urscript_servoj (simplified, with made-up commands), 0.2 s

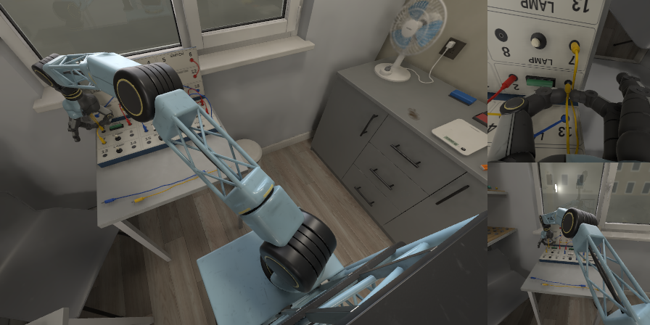R joints -21 59 19 48 -21 67 -55, 897 438 71, 16 3 -99, -4 100 3, 4, tips 0 -16 159, 30 95 177, 0 11 161, -30 108 171. Torso joints 330. Base. Camera 6 170 693, 53 -27 -80, -46 -89 0
servoj([-0.3672, 1.0219, 0.3329, 0.8296, -0.3634, 1.1738, -0.9665])
rq_move(249)
set_thumb([0.000, -0.016, 0.159])
set_index([0.030, 0.095, 0.177])
set_middle([0.000, 0.011, 0.161])
set_ring([-0.030, 0.108, 0.171])
set_torso([0.330])
set_base([0.000, 0.000, 0.0000])

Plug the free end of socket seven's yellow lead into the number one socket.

servoj([-0.3692, 1.0306, 0.3320, 0.8211, -0.3643, 1.1729, -0.9676])
rq_move(254)
set_thumb([0.000, -0.010, 0.156])
set_index([0.030, 0.094, 0.177])
set_middle([0.000, 0.003, 0.156])
set_ring([-0.030, 0.107, 0.170])
set_base([0.000, 0.000, -0.0002])
